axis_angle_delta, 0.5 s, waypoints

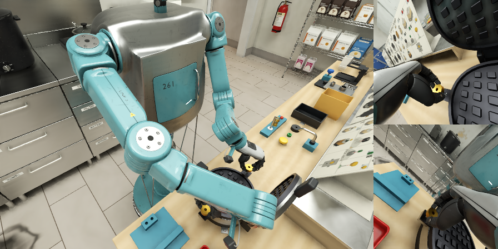R 445 -154 899, -7 0 -100, -100 1 7, 21, tips 16 29 124, 21 67 125, 4 65 124. L 448 80 906, 5 5 -100, -67 -74 -7, 21, tips 15 -30 124, 21 -65 125, 4 -66 124. Base. Camera 578 -393 1495, -53 52 -67, 68 73 4

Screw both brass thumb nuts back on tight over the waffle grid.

right position: 0.1 -0.1 -0.8; rotation: -0.50 -0.78 -0.37 0.1; gripper: 0.6; thumb: 0.2 2.2 -0.8; index: -0.1 -1.7 -0.6; middle: 0.0 -0.4 -0.1
left position: -0.1 0.0 -1.4; rotation: 0.09 0.99 -0.12 0.3; gripper: 0.5; thumb: 0.3 -2.6 -1.0; index: -0.1 1.7 -0.6; middle: 0.1 0.9 -0.3
